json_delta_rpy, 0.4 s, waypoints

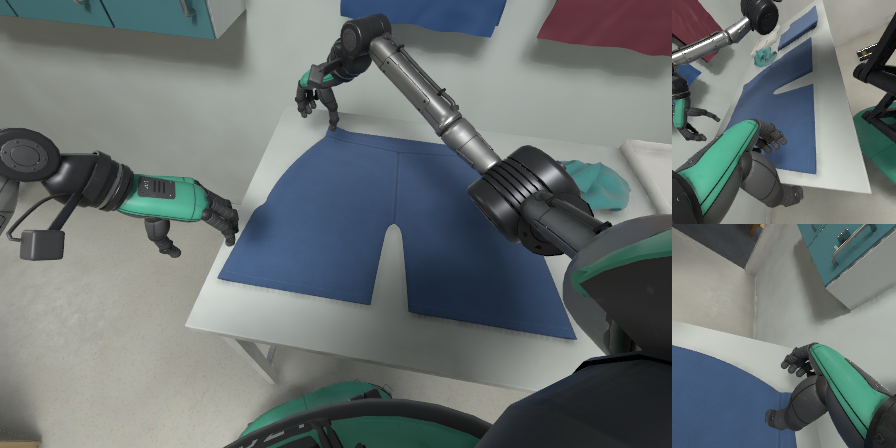R 664 -200 113, 4 -8 -100, 86 50 -1, 66, tips 15 7 125, 21 87 126, 4 88 125, -12 88 122, -27 90 109. L 412 75 109, -1 0 -100, 1 100 0, 66, tips 15 -6 125, 21 -88 125, 4 -87 125, -12 -88 122, -28 -90 109. Base. Head -20 49. Camera 117 -27 508, 54 -23 -81, -34 -94 4

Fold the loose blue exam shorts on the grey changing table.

{"right": {"position": {"x": 16.9, "y": -46.7, "z": -48.9}, "rotation": {"roll": -1.0, "pitch": -0.6, "yaw": 7.1}, "grip": 0.69, "thumb": {"thumb_x": 0.1, "thumb_y": -0.3, "thumb_z": 0.0}, "index": {"index_x": 0.0, "index_y": 0.2, "index_z": 0.0}, "middle": {"middle_x": 0.0, "middle_y": -0.2, "middle_z": 0.0}, "ring": {"ring_x": -0.1, "ring_y": 0.3, "ring_z": 0.0}, "little": {"little_x": 0.0, "little_y": 0.1, "little_z": 0.1}}, "left": {"position": {"x": 6.3, "y": -61.0, "z": -42.2}, "rotation": {"roll": -0.6, "pitch": -0.5, "yaw": -20.6}, "thumb": {"thumb_x": -0.3, "thumb_y": 0.0, "thumb_z": 0.1}, "index": {"index_x": 0.0, "index_y": 0.2, "index_z": -0.3}, "middle": {"middle_x": 0.0, "middle_y": -0.3, "middle_z": 0.0}, "ring": {"ring_x": 0.0, "ring_y": 0.5, "ring_z": 0.0}, "little": {"little_x": 0.5, "little_y": -0.6, "little_z": -0.7}}}
